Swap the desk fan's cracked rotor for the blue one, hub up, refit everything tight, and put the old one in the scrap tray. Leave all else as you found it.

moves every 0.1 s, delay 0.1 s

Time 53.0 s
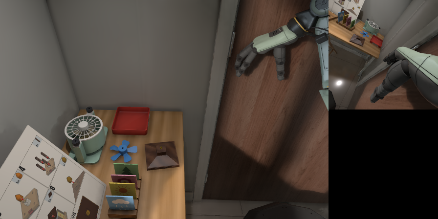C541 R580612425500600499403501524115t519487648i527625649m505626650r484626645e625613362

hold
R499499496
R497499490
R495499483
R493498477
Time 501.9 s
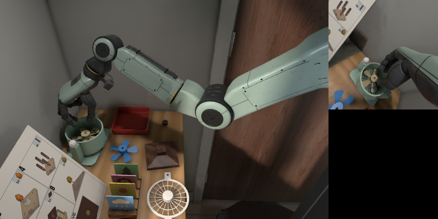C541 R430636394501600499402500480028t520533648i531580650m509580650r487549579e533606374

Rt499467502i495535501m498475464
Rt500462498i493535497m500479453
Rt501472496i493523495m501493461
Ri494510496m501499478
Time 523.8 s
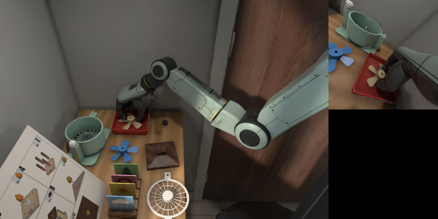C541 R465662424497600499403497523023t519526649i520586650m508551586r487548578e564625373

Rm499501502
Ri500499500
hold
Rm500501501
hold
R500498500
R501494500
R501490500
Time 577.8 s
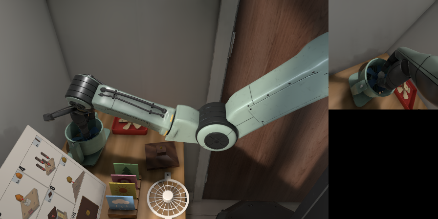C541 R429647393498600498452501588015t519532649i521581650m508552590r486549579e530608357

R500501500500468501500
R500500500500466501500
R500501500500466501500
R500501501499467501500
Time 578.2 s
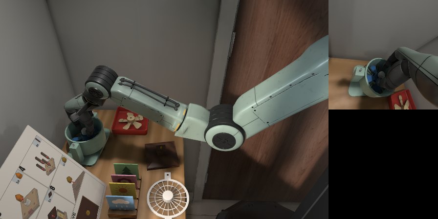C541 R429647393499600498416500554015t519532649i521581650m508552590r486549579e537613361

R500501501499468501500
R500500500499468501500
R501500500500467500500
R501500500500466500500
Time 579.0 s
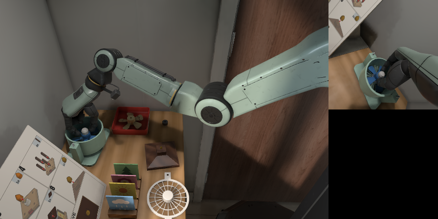C541 R429648394500600499410500457015t519532649i521581650m508552590r486549579e533605376

R500499499499475500500
R500499499500480499500
R500500500501485498500
R500500500500492499500
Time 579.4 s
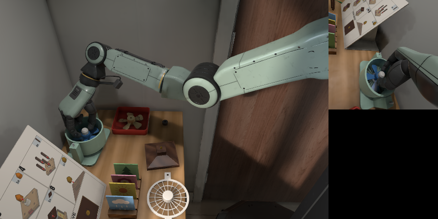C541 R429648394501600499430500428015t519532649i521581650m508552590r486549579e524594382

hold
R500499500500500500500
hold
Rt500503500i500498500
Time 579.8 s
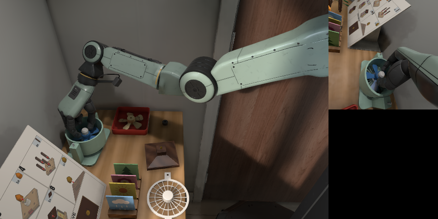C541 R429647394501600499434500425015t519532649i521581650m508552590r486549579e522590383

Rt500505500i500495500
Rt500505500i500495500
Rt500504500i500495500
Rt500499500i501495500
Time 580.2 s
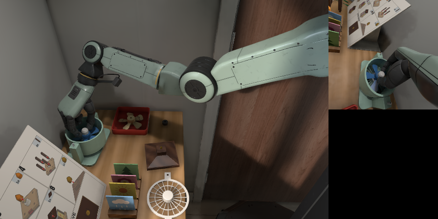C541 R429647394501600500434501425009t520536649i521576650m508552590r486549579e522590383

Ri501495500
Rt500503499i500498499
Rt500508498i500495498m500500498r500500499
Rt501509498i501494498m500499496r500500496
R501500500
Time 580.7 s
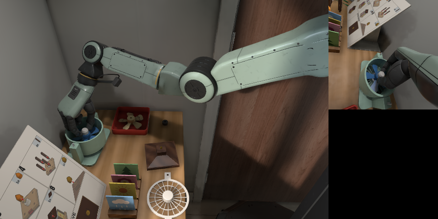C541 R429648394501600500434501425008t519536649i521573650m508552589r486549579e522590383

Rm500500496r500500496
Rt501506499m500500496r500500497
Rm500500496r500500497
R500500499500501500500m500500496r500501497
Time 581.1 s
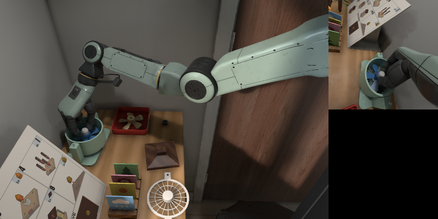C541 R429648394501600499434501425006t519537649i521573650m508552584r486549574e522590383

R500500499500505500500
R500500500500509500500m500501497r500501498
R500500500500512500500
R500500500500514500500m500501498r500501498
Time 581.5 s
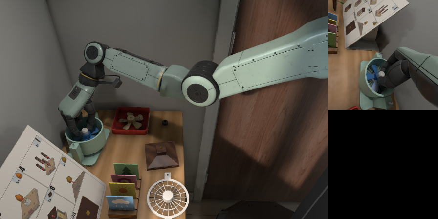C541 R429648394501600499428500430007t519537649i521573650m508552580r486550571e524593382

R500500500500516500500
R500500499501518500500
R500500499501519500500
R500500500500520500500
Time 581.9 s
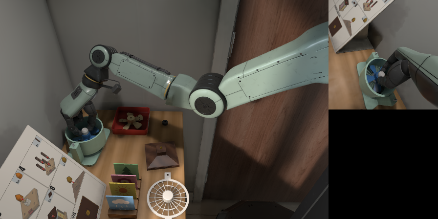C541 R429648394501600499414501450007t519536649i521573650m509553578r486551569e529601378

R500500500500521500500
R500500499500522500500
R500500499500523500500
R500500499501524500500
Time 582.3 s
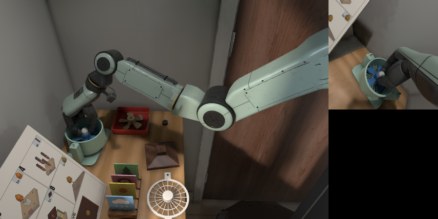C541 R429648394501600498402501480007t519536649i521573650m509553578r486551569e535608373

R500500499501525500500
R500500499500525500500
R500500499500525500500
R500500500500525499500
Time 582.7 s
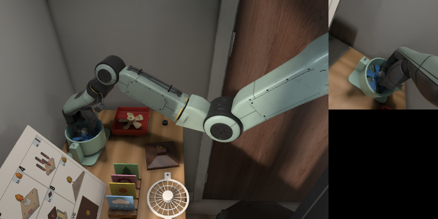C541 R429648394500600498402501518007t518536649i521573650m509553578r486551569e538612367

R500500499500525499500
R499500499501525500500
R500500499501525500500
R500500499500524500500t503507498
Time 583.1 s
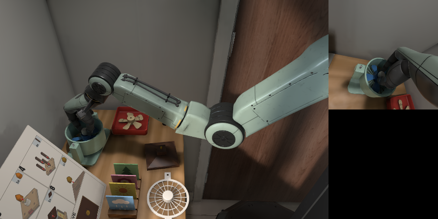C541 R429648394500600497416501554007t518536649i521573650m509553578r486551569e537613362

R499500499500523499500
R499500499500522499500
R499500499501521500500
R499499500501520500500
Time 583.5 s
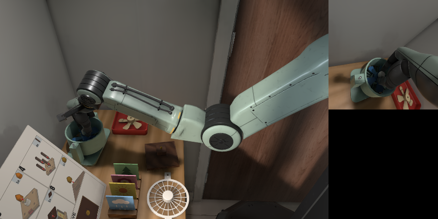C541 R429648393498600497440502580007t519537648i521573650m509553578r486551569e533611359

R499499499500519499500
R499500500500518499500
R499499500500516500500
R499499499500514500500
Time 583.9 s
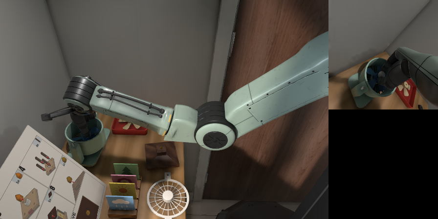C541 R429648393498600498466501594007t519536648i521573650m509553578r486551569e528606357

R499499499500512499500
R499499500500509499500
R499499500500505500500
hold
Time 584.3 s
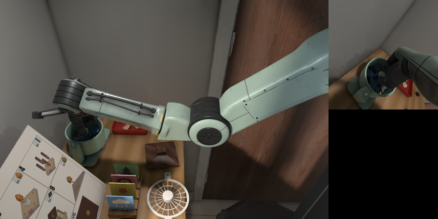C541 R429648393497600498484501599007t519536648i521573650m509553578r486551569e524602356

hold
Rt502505499i500497499
Rt501501500i500499500
Rt500499500i500501500
hold
Rt500499500i500501500
Rt500499500i500501500
